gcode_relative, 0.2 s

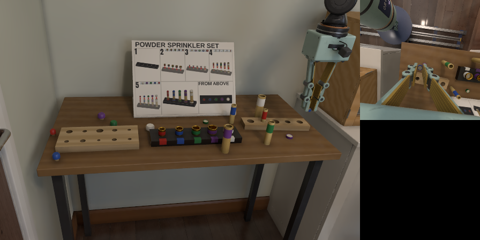R 406 -320 951, -1 0 -100, 100 0 -1, 17. Base. Camera 1028 509 1368, -18 -86 -48, -98 17 6

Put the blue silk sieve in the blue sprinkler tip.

G91 G1 X44.6 Y-4.3 Z-4.6 A0.0 B0.0 C0.0 S0.0
